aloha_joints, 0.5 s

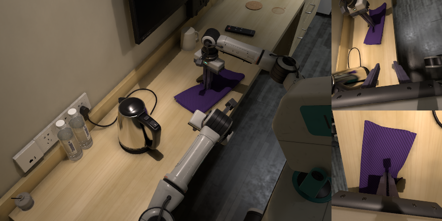R joints 96 46 -85 53 -93 99 -73, 577 -434 767, 1 0 -100, 98 -18 1, 4. L joints 104 13 -75 104 -94 81 5, 426 -105 890, 34 -41 -85, -94 -8 -34, 51. Torso joints 127. Camera 151 481 1739, 39 -53 -75, -84 -54 -5
[1.821, 0.222, -1.309, 1.815, -1.644, 1.407, 0.079, 0.40, 1.668, 0.802, -1.480, 0.924, -1.615, 1.731, -1.265, 0.03, 0.127]

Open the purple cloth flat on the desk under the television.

[1.822, 0.222, -1.309, 1.816, -1.643, 1.408, 0.080, 0.40, 1.682, 0.815, -1.477, 0.947, -1.611, 1.754, -1.253, 0.00, 0.127]
